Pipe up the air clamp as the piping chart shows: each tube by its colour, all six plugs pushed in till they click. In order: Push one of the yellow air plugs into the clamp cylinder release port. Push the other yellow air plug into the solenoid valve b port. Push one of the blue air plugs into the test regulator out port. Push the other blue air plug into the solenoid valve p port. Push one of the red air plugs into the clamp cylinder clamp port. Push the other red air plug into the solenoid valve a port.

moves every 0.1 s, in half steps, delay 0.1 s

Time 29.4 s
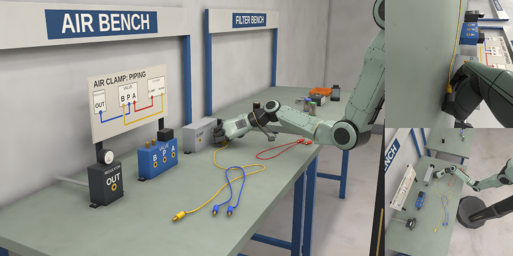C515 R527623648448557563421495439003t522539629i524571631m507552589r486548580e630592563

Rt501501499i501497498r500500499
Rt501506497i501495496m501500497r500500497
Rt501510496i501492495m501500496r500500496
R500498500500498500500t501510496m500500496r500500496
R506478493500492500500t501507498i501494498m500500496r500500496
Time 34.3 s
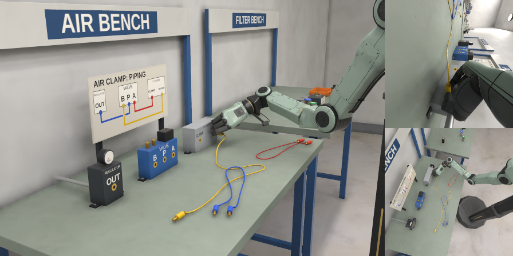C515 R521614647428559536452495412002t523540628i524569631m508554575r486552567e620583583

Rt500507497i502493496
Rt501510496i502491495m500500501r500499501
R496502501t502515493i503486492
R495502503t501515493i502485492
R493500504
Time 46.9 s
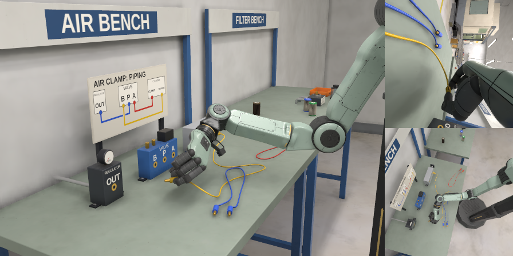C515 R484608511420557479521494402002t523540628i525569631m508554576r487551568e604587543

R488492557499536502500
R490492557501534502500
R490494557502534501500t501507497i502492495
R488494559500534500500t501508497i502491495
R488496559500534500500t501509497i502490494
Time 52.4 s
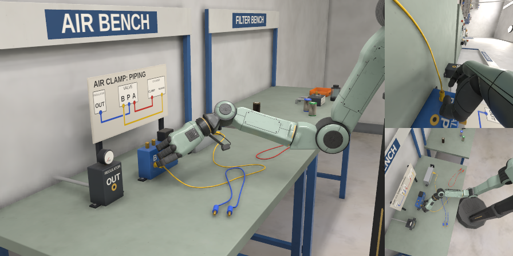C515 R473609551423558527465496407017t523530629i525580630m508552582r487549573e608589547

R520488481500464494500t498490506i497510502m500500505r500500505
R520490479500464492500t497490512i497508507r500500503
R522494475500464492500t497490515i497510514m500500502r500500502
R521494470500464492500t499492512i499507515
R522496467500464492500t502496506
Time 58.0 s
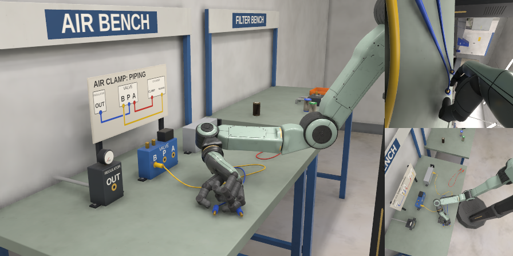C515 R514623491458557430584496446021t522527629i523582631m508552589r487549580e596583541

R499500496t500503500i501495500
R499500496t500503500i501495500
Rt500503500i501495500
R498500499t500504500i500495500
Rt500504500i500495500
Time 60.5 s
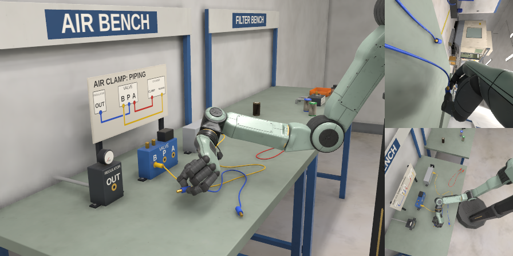C515 R491609494428557460546495411002t523539628i526567631m508554576r487551568e601585541

R452492508499536502500
R452492508499538502500
R452494508499538502500
R452494508501538502500
R452494508502538501500
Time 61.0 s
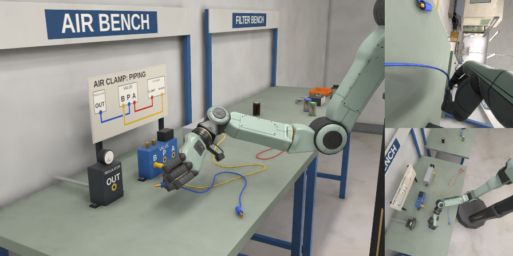C515 R477607498419557486512494401002t523539628i526567631m508554576r487551568e602586538

R450494509500538500500
R450496509499536502500
R448496508501536502500
R447496510502538501500
R447498510502536501500
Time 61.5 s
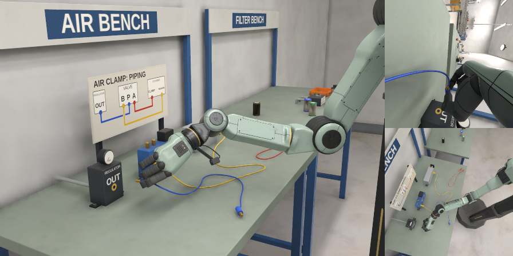C515 R463606502419557516477494403002t523539628i526567631m508554576r487551568e598584533

R449500511501534502500
R456502511501526502500
R464504509501518502500
R480504505
Rt501509497i501489493
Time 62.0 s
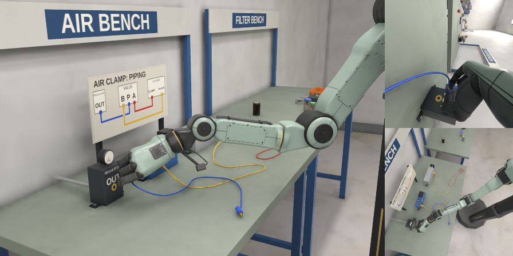C515 R450606506426556537452494413002t523539628i526567631m508554576r487551568e589578528

hold
hold
hold
R497516503499500498500
R495532505499500496500
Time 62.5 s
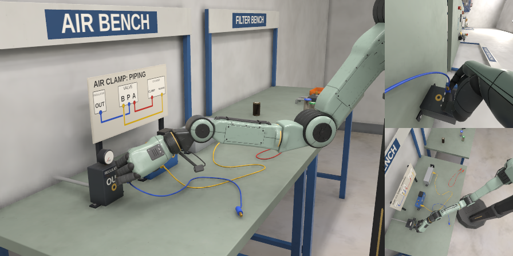C515 R449606506426555538451494413002t523539628i525567631m508554576r487551568e588577528

R495530505499500498500
R495522503499498498500
R495516503
R493510504
R493504504498500499500
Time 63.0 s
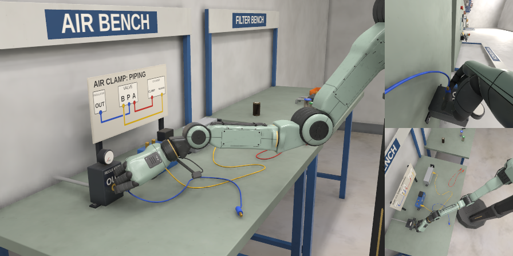C515 R448613507427558537451495413002t523539628i525567631m508554576r487551568e586576528

R495500503
R495500503
R495498505
R495498505
R495500505
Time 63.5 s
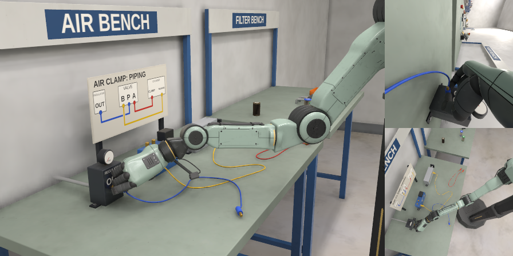C515 R446614508427558537451494413002t523539628i525567631m508554576r487551568e584574529

R495500503
hold
hold
R495500505t501514495i503486491
R490500506t501515494i503484490
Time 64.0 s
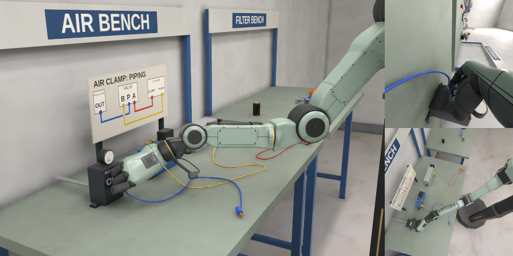C515 R445614508427558537451494413002t523539628i525567630m508554576r487551568e584574529

R488500507t502517493i504483489
R488500505
R488500507
R485500508
R483500510
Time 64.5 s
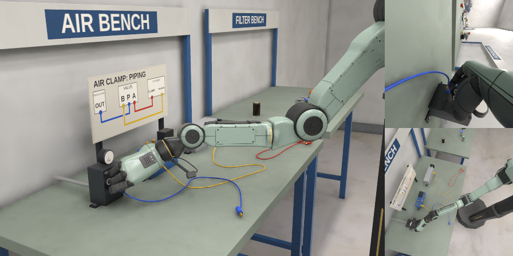C515 R444614509428559536451494413002t524539629i525567630m508554576r487551568e582572529

R483500510
R485502510
hold
hold
hold
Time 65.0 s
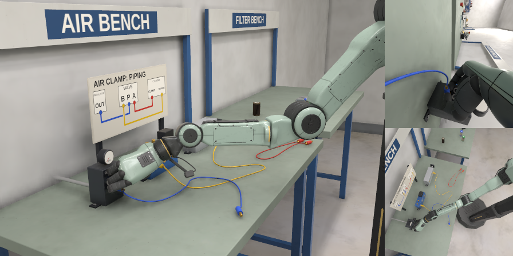C515 R443613510427558537451494413003t525538629i525566629m508554576r487551568e581571529

hold
R495504503t500516493i503486492
R499504502t499507497i501493497
R502504501t500499500i500499500
R504502499i500501500
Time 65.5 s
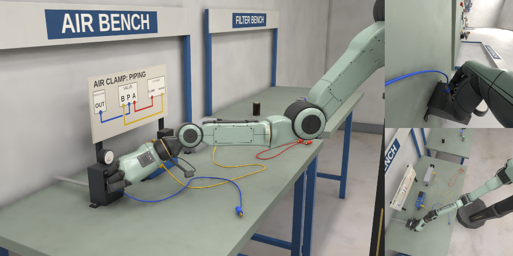C515 R443613510427558537451494413003t524538629i525566630m508554576r487551568e581572529

R507502498
R507498496t501499500i500501499
R517486492495504495500t501497500i500502499
R528476489490508491500t500494500i499507499m500499502r500499502
R534478489483512487500t499494501i499510501m500499506r500498506
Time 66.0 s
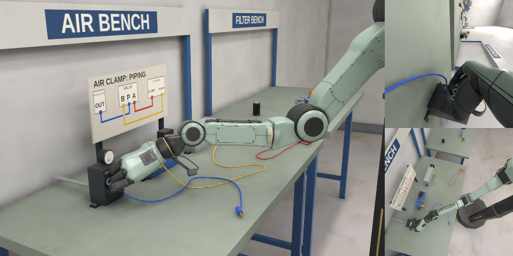C515 R446611508430561536449493414007t525535629i525569629m508554576r487551568e583573529

R536484491478514483500t498498500i499508501m500498509r500499506
R537488494476516481500t498502499m500499509r500499507
R541496493474516480500t499503499m500500507r500499506
R545496494474516482500
R550496493474516482500
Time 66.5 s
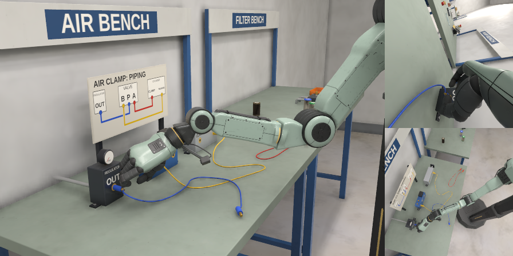C515 R459609505447580528435483426013t523534628i523579630m508552588r487549579e590578529

R555496495474516482500m500500501r500500501
R558496493471516484500
R562498492471516484500
R569498492474516482500
R573498491474516482500
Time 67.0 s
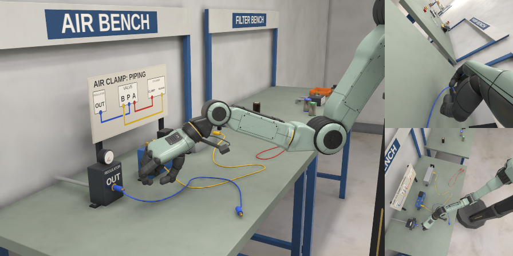C515 R475609503462592513423477441012t523534628i523579630m508552589r487549579e598583531

R573498491474516482500
R575498490474514482500
R578498488472514482500
R578498488472516480500
R578498488474514480500
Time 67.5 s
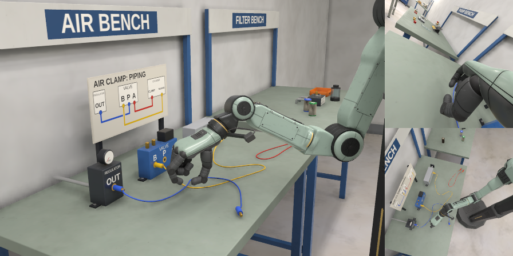C515 R497608499478597493411477459012t523534628i523579630m508552589r487549579e611590533

R576498488474514480500
R572500487472514480500
R570502486472514480500
R566502485474514480500
R562504486474514480500
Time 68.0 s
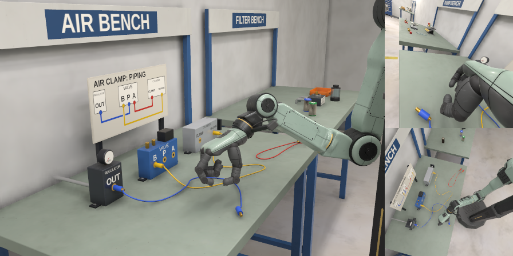C515 R518608495493595470404486478012t523534628i523579630m508552589r487549579e626594535

R555506488476512483500
R540510490481510486500
R527512493486506490500
R513510497491502495500
hold
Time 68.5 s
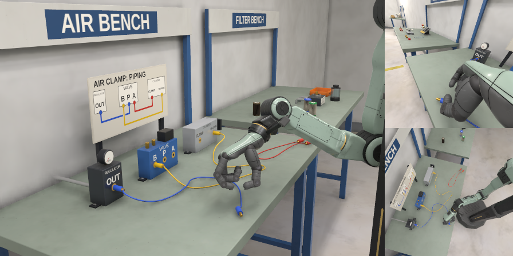C515 R530610491501589453401495489012t523534628i523579630m508552589r487549579e637596537

R500500500
hold
R501504498
R499526496
R498550493500502500500
R500554494
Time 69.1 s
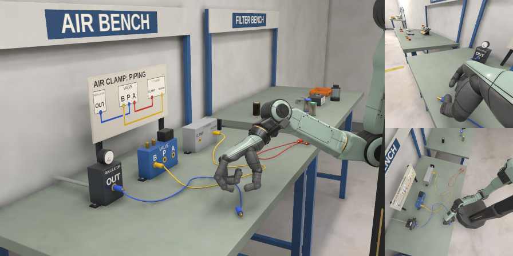C515 R530612491501588453401495489012t523534628i523579630m508552589r487549579e638596537

R502546494
R501538496
R500532500
R500520500
hold
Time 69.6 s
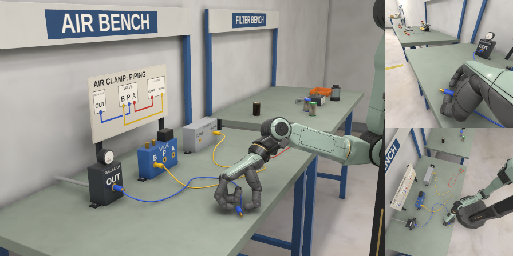C515 R530624489500588453401495490012t523534628i523579630m508552589r487549579e642597538

hold
Rt500501500i500499500
Rt499504500i500496500
hold
Ri500496500
Rt500502500i501496500
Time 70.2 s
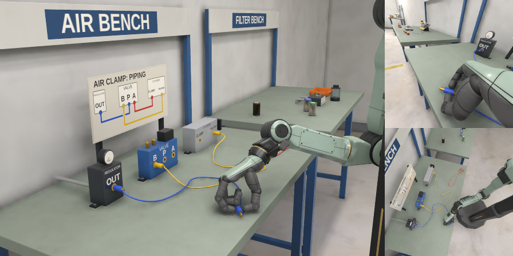C515 R530625489500588453401495490007t522537628i524575630m508552589r487549579e642597538

Ri500496500
Rt500502500i500496500
Rt500502500i500496500
Rt500503500i501495500
Rt500499500i500499500
